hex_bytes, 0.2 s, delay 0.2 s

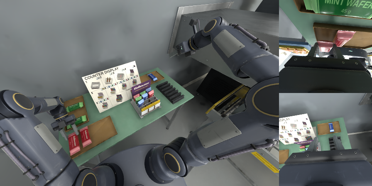R 214 267 546, -34 71 62, 89 2 46, 52. L -424 615 186, 35 73 -59, 86 0 51, 49. Base. Camera 1534, 0 75 66, 100 0 0

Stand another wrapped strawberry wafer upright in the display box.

7FD8057FE8008008008726D6A2675A7AD97F80AA45800800800
